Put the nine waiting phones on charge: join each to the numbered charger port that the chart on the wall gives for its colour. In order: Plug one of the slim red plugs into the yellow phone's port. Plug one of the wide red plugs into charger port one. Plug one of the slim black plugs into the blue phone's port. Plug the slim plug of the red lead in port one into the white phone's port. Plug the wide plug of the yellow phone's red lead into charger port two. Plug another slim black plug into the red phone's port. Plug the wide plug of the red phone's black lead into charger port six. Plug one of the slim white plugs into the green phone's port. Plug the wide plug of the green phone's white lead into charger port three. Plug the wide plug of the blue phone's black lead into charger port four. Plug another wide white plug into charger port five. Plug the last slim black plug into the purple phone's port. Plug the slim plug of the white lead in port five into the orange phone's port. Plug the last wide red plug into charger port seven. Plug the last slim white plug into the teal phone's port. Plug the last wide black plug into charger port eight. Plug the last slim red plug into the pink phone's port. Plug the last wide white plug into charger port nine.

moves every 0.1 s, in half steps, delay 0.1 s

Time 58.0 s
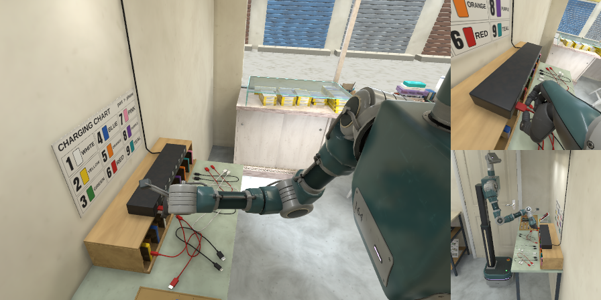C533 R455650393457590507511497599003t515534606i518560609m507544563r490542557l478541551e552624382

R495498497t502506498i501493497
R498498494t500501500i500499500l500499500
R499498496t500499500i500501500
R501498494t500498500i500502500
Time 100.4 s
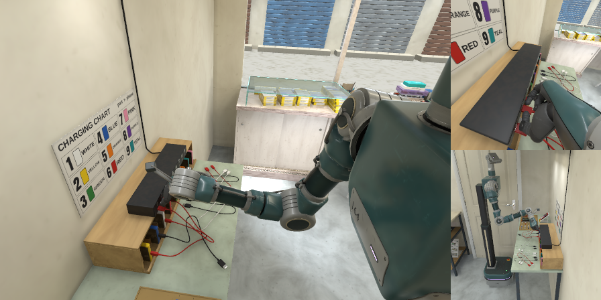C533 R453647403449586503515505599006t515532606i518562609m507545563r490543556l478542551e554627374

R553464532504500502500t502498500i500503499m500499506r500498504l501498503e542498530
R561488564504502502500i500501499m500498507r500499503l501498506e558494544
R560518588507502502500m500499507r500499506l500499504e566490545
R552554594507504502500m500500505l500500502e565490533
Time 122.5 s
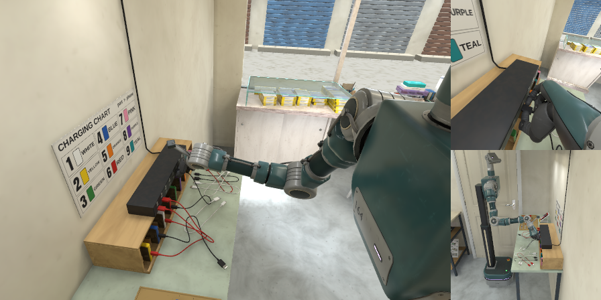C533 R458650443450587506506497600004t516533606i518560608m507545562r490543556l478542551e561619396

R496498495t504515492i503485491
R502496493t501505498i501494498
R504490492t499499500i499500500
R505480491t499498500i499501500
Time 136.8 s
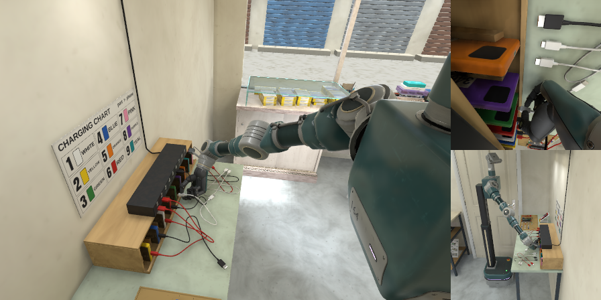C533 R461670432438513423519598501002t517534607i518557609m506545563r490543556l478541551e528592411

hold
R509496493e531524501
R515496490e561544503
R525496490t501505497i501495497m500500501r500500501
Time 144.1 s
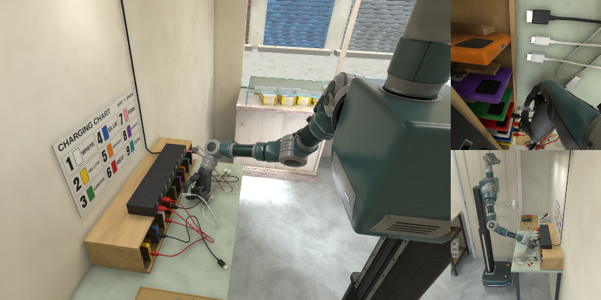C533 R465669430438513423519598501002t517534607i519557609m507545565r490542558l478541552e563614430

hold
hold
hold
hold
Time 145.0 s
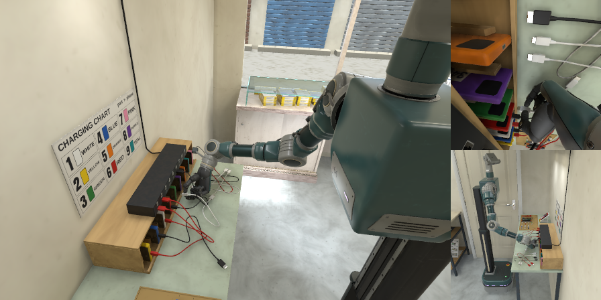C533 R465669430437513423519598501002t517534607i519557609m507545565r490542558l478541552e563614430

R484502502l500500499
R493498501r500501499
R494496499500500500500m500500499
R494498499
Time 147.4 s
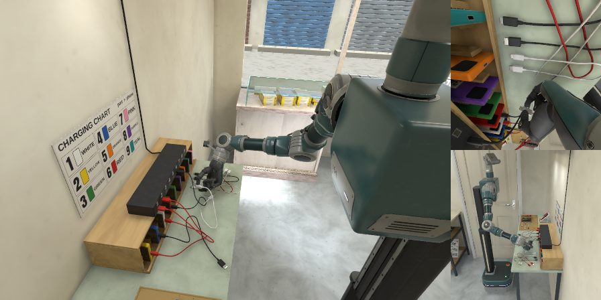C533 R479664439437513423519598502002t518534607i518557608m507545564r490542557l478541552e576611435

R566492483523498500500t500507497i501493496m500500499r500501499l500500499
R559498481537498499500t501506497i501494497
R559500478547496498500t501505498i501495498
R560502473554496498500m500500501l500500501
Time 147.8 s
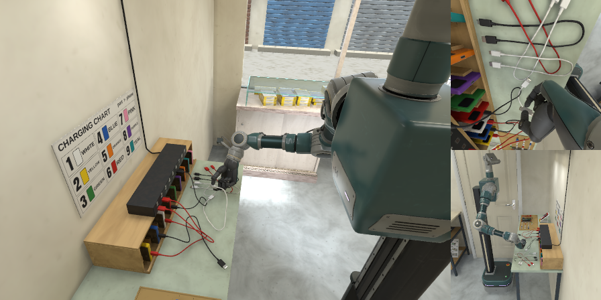C533 R494663436438525426520597516002t517534607i518557608m507545563r490543557l478541551e594607435

R559502471556496499500i501495497r500499501
R552506472552498497500t500506497
R543510476548500496500t500507496i501494496m500500499r500500499l501500500
R529516479543506494500t500508496i501493496l501500499
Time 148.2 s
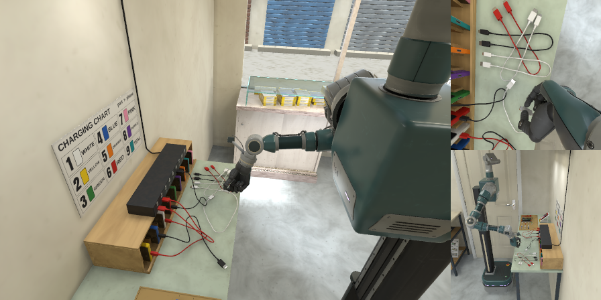C533 R506664432440552439520584551002t518534607i518556608m507545564r490542557l478541552e609601433

R519518482542510492500t501509496i502492496
R506518488541514491500t501510495i502492495
R497520492541518488500
R486522496542522485500e459554458
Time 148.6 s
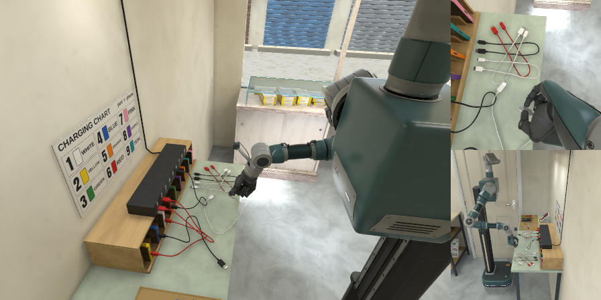C533 R510668429441570461528564572002t518534607i519557609m507545563r490543556l478541551e613605425

R480526498543526484500e444560455
R474528500546530481500e427564450
R470528498546532481500e417562446
R470524498545530482500e415552450
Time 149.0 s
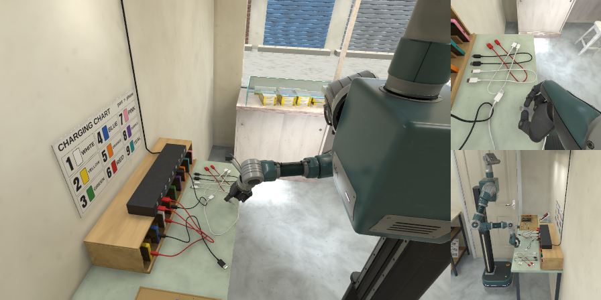C533 R507674430445584494547537580002t518534607i519557608m507545563r490543556l478541551e603617416

R474522500539526485500e421540458
R482520499533520487500t500507497i500494497l500501500e436528464
R486516498525514490500t500505498i500496498e451522460
R493514498517510492500m500500501r500500501l500500501e469516461
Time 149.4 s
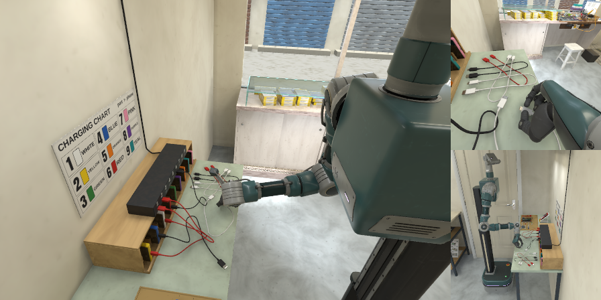C533 R502679432457586526564509576002t517534607i519557608m507545563r490543556l478542551e588625407

R498514497509506495500t501505497e484512470
Rm500500502e493506485
hold
hold
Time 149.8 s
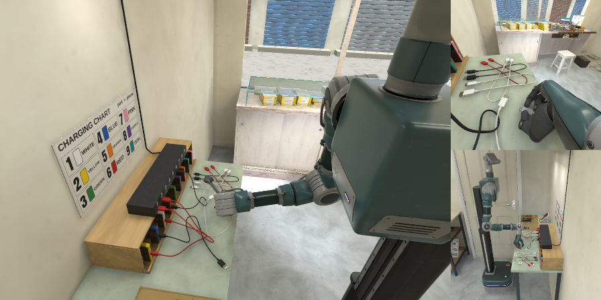C533 R501681432462585536568500574002t517534607i519557609m507545564r490543557l478542552e583628400

hold
R500500500
R498502501
R498504501
Rr500500501
hold
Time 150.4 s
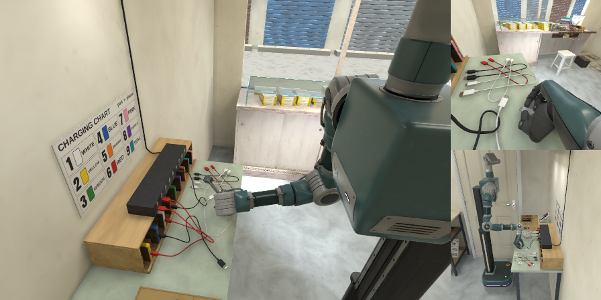C533 R501681432461585535568500574002t518534607i519557609m507545565r490543557l478542552e583628400

Rt500506497i501494497m500500499r500500499
Rt500507497
Rt500503499i500497499r500500499
Rt500499500i500501500m500500501r500500501
Rm500500501
Rt500498500i500502500
Rt500497500i500503500
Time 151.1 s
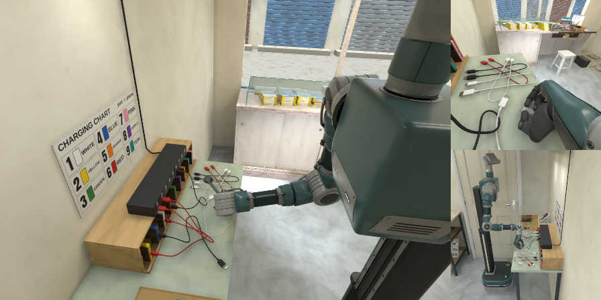C533 R501682432461585535568500574003t518533606i519557608m507545565r490543558l478542552e583628400

Rt500496500i500504500
R500498497t500496500i499507499m500499504r500500502l501498502
Rt500498500m500500506l500499503
Ri499503500m500500506r500497504l500500504
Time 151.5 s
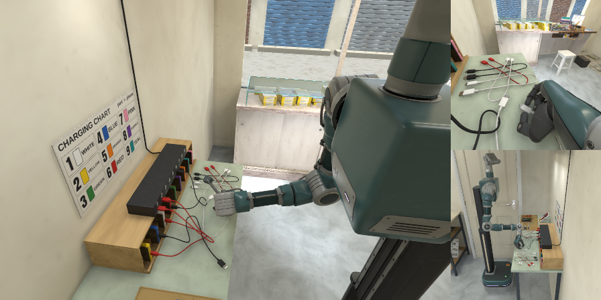C533 R501682432461585535568500574009t518529606i519562608m507544566r490543558l478541552e583628400

Rm500500505r500499503l500499503
Rr500500503l500500502
Rr500501503l500500502
Rr500500502
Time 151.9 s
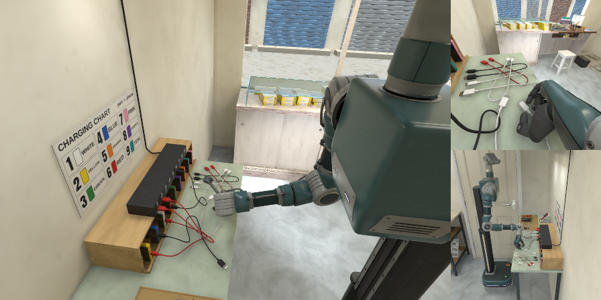C533 R501682432461585535568500574011t518528606i518565608m507544573r490541562l478540557e583628400

Rr500500502
Rr500499501l501500501
Rr500499501
Rr500499501
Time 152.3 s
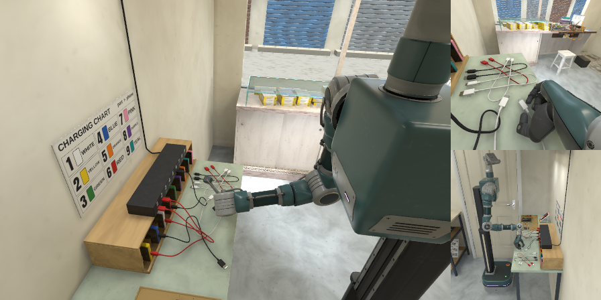C533 R501682432461585535568500574011t518528606i518565608m507544574r490541565l478540558e583628400

Rl500499501
hold
hold
hold
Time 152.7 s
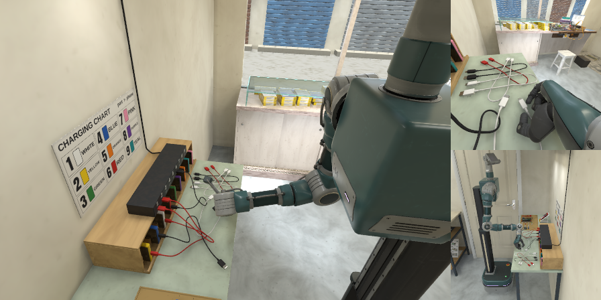C533 R501682432461585535568500574011t518528606i518565608m507544574r490540566l479539559e583628400

hold
hold
R500498500501530502500e465512462
R498496501501560502500e426520429
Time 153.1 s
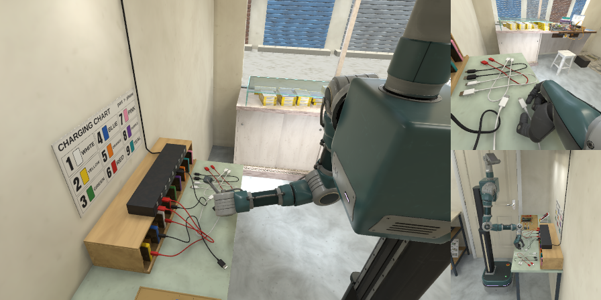C533 R501682432461585535568500574011t518528606i518565608m507544574r490540566l478539560e583628400

R493496498500576500500
R494496499502576499500
R497496502502576499500
R500496503500572500500e398486461
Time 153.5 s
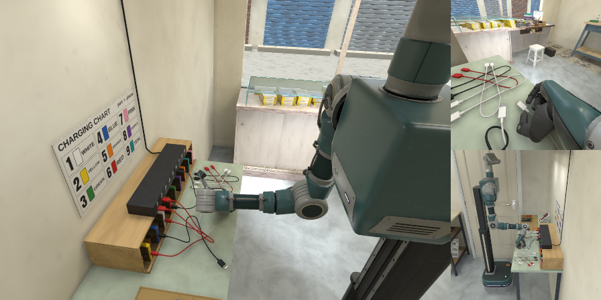C533 R500681433481585549593500536011t518528606i518565608m507544574r490540566l478539560e566631388

R500496500500546500500
R502498496499518498500
hold
R502498499500500500500
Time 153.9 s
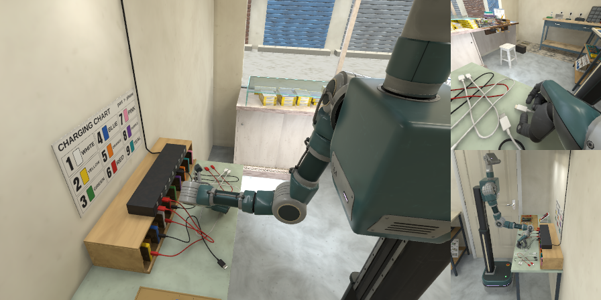C533 R501681434499585553600500503011t518528606i518565608m507544574r490540566l478539560e552629383

hold
hold
R501504504501496502500
R502510509501492502500
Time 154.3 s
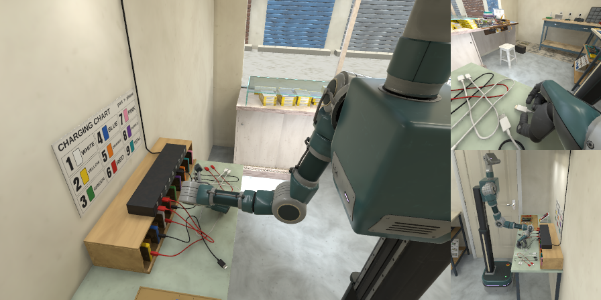C533 R501681434499585553600500503011t518528606i518565608m507544574r490540566l478539560e552629383

R503514508
R501512504
R501508502
hold
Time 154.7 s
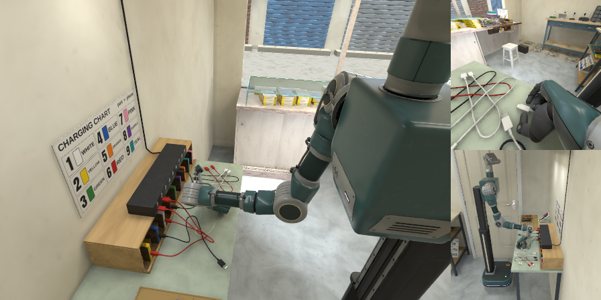C533 R501683436497585553600500506011t518528606i518565607m507544574r490540566l478539560e552629383

hold
Rt499505501i500496501
hold
R500508500i500496500
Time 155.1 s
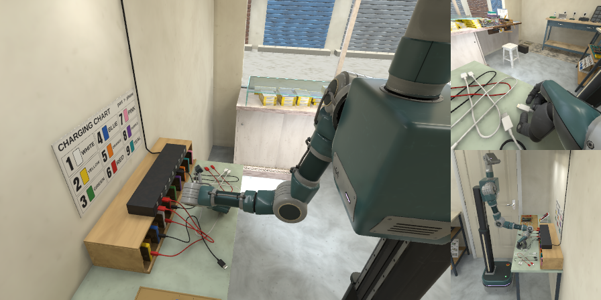C533 R501683436497585553600500506008t518531606i518563607m507544574r490540566l478539560e552629384

Rt499502500i500495500
hold
Rt499502500i500496501
Rt499499500i500499500
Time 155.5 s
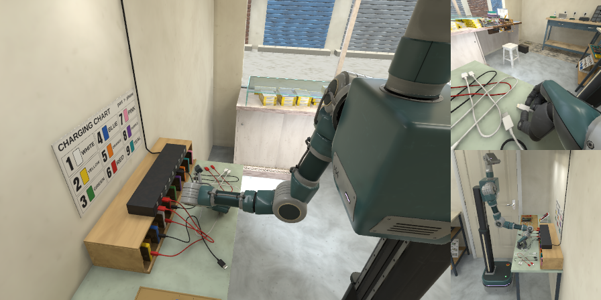C533 R501683436497585553600500506003t518533606i518559607m507544574r490540566l478539560e552629384

R503502498t500503499i501497499m500500499r500500498l501500498
R503494498t500506497i501495497m500500497r500500497
R502486496i501494497r500500497l501500497
R502478496m500500497r500500497e501502489
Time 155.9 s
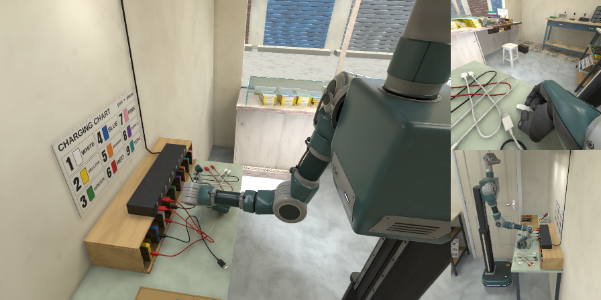C533 R501682436497585553600500506002t518534606i519558607m507544572r490540564l479539558e552629384

R503474495t500503499i501496499m500500497r500500497l501500498e499502483
R502472496t500502499m500500497r500500497l500500498e498500484
R502478499m500500497r500500497l500500498e497498490
R502488499t500502499i500497498m500500497r500501498l500501498
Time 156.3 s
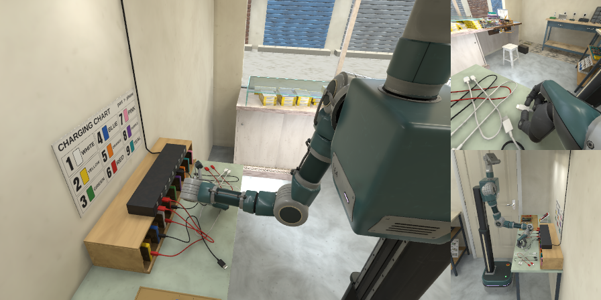C533 R501677435497585553600500506002t518534606i519558608m507544568r490540560l479539555e553629381

hold
hold
Rr499501499l500501499
R502494499500496503500
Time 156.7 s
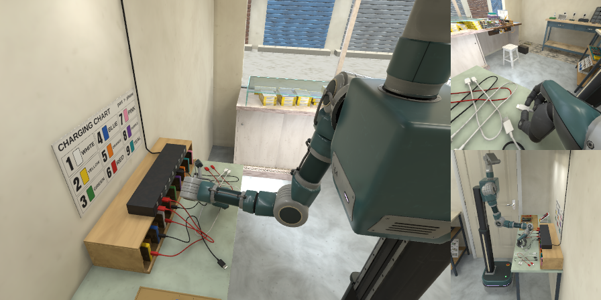C533 R501677435497585553600500506002t518534606i518558608m507544566r491540559l479540553e553629380

R504482499497490510500
R506474501495482522500
R506474501488474533500
R504476502483468539500i501496498r500501500
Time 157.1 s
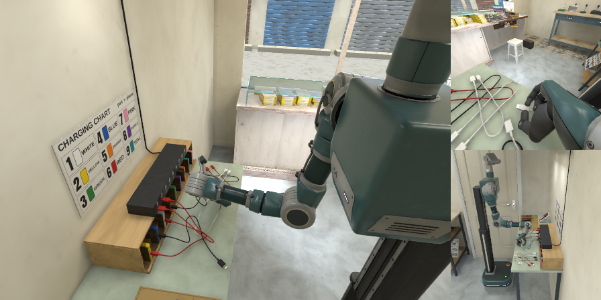C533 R501673436483585550598511515002t518534606i518558608m507544565r490541558l478541553e558630379

R502478503481464543500
R499480506478462543500t500503499i501495498m500501499r500501499e584502510
R498482507475460543500t500504498i501495497m500501498l500500499e587496536
R495482507471460541500t500505498i501494497r500501498e591488573
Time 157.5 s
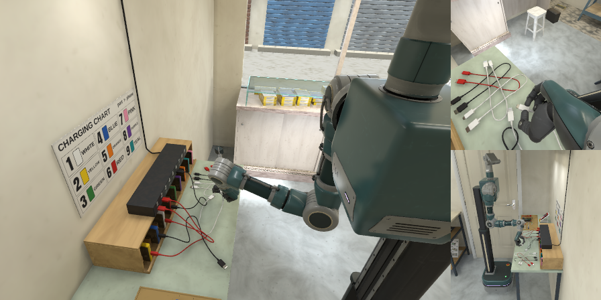C533 R499669436449581528584542534002t518534606i519558608m507545565r490542558l478541552e574631379

R495484507467460539500t500506497i501493496e592476600
R495488507465462536500t500507497m500500499e578470599
R492490506464464531500l500501499e555472576
R489490506461464528500t501507497
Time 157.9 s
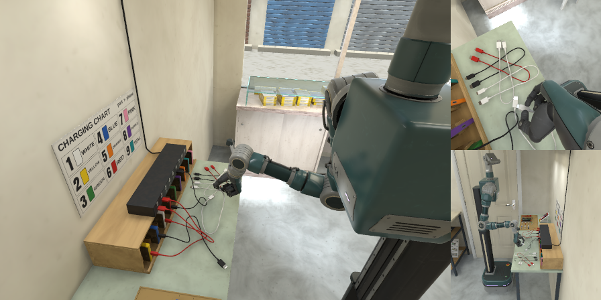C533 R497666436426567494559570541002t518534606i518558607m507545563r490543556l478541551e592627395

R487490506460462527500
R486494508457462524500
R483496511456462522500
R477498510454460519500
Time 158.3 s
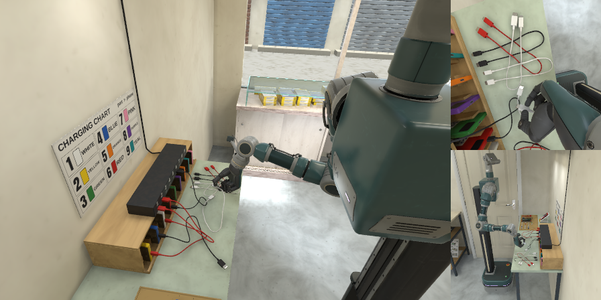C533 R494663436422546458536588530002t518534606i518557607m507545563r490543556l478542551e595624406

R473498508451460516500
R468500505453464512500
R461504503463472509500
R450512501477480503500t500505498i501494497
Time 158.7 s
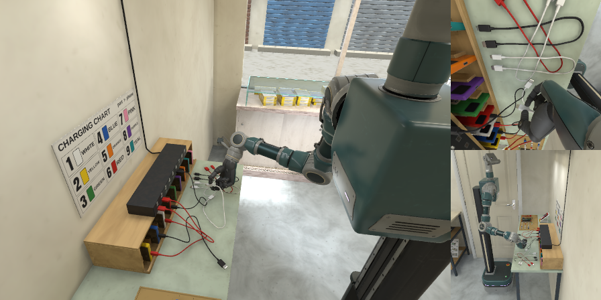C533 R488663437433519428521598507002t518534606i518557607m507545563r490543556l478542551e584621418

R436520500t500503499i501496498
R428524499497498500500i501497498l501499501
R429522495i501496498
R440516486t501504498i501495497
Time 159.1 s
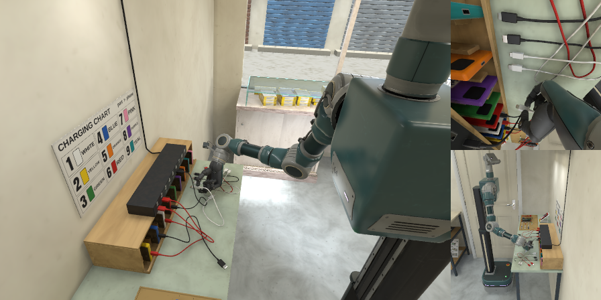C533 R475667437438513423519598501002t518534606i519557607m507545563r490543556l478542551e567619423

R452512474t501505498
R466510466l500501499
R477504465t500502499i500497499
R489502470m500500501r500500501l500500501
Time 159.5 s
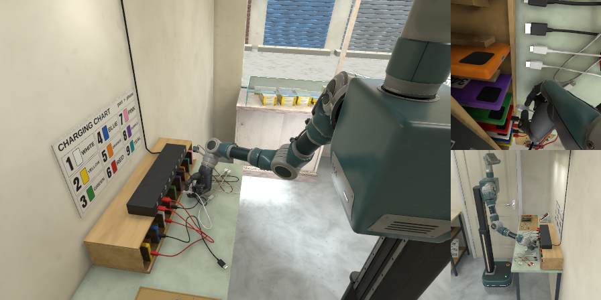C533 R465669433438513423519598501002t518534606i519557607m507545563r490543556l478542551e558619421

hold
R501498494t500504499m500500502
hold
hold
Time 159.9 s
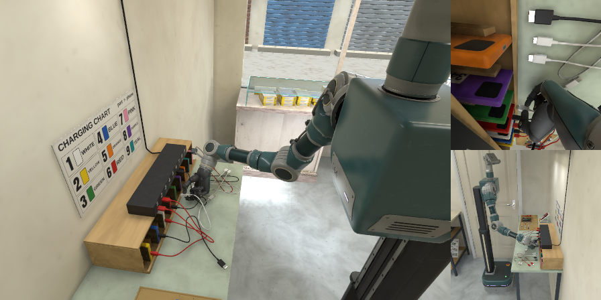C533 R464670430438513423520598501002t518534606i518558608m507545564r490543557l478542552e557620419

hold
hold
R502498496
hold
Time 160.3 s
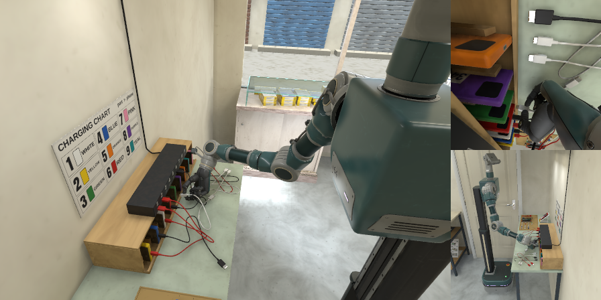C533 R464669430438513423519598501002t518534607i518558608m507545565r490543557l478542552e557620419

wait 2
R498500497503508500500t500504498i501495498
R493502498504514502500t500505498m500500499
R490502497502512503500r500500499l501500499
R488500502
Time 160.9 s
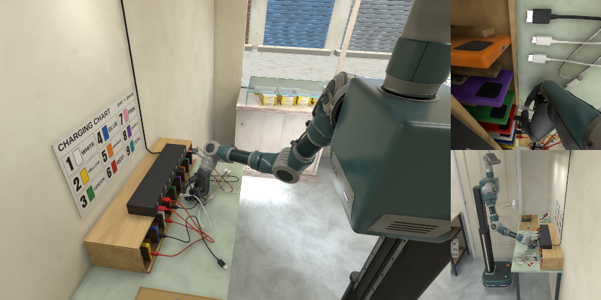C533 R463670430434514426519598501002t518534607i518558608m507545565r490543557l478542552e559621418

R488500502m500500499
R492498499
R496498498502500499500
R496496498
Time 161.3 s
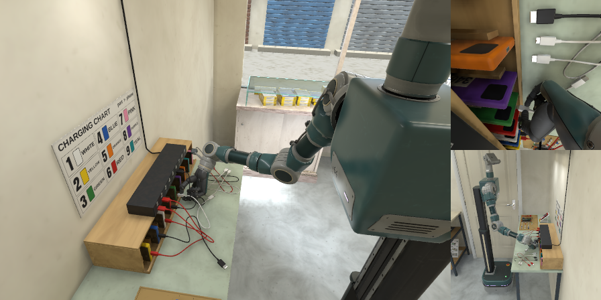C533 R461670431432513428518598501002t518534607i518558608m507545563r490543556l479541551e557621418

R494496499
R494496499i501494497
R496498501t501507497i501493496
Rt501508496i501492496
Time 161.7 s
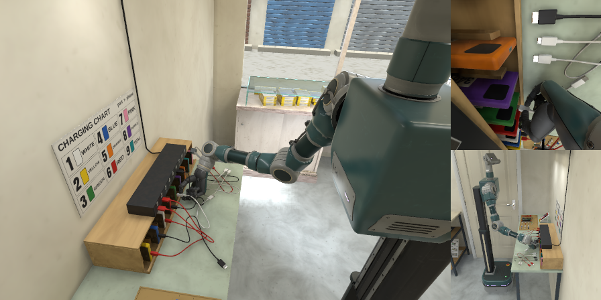C533 R460670431432514428519598501002t517534606i518558608m507545563r490543556l479541551e556620418

Rt502509496i502491495
R498496497t502510495i502490494
Rt502512494i502488493
R494496499t503517491i504484490
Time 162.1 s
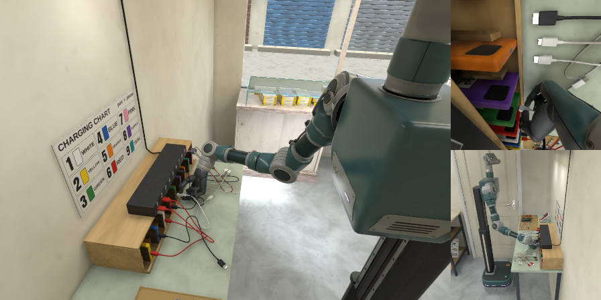C533 R460670431432514428519598501002t517534606i518558608m507545563r490543556l479541551e556620418

R492496499t503517490i504483489
R489496499
R489496499
hold
